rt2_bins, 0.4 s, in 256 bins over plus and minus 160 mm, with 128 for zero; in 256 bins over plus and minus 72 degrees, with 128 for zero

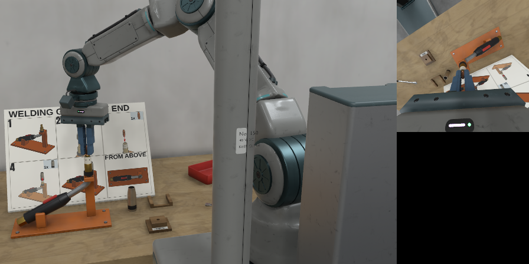R 546 326 1007, 0 0 -100, 37 93 0, 7. Base. Camera -571 330 1373, 93 -25 -28, -26 -97 1

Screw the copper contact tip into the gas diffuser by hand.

0 128 128 128 128 128 95 255 128 128 128
